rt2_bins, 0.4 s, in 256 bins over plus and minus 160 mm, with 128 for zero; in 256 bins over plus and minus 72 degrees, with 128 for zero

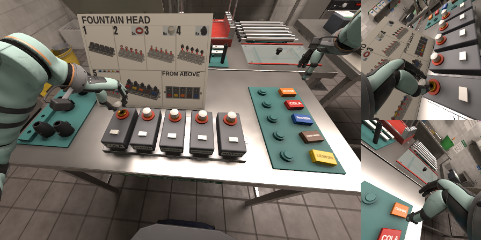R 678 -370 116, 0 0 -100, 96 -26 0, 59, tips 13 3 105, 18 75 105, 4 75 105. L 490 225 103, 0 -1 -100, -75 67 -1, 17, tips 13 -24 104, 18 -53 106, 3 -56 105. Base. Head 5 37. Camera 225 8 406, 59 7 -80, 9 -100 -3

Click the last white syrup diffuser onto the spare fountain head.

0 128 128 128 128 128 128 67 128 128 128 128 128 128 128 128 128 127 127 128 128 128 128 247 128 128 128 128 128 128 128 128 128 128 128 128 128 128
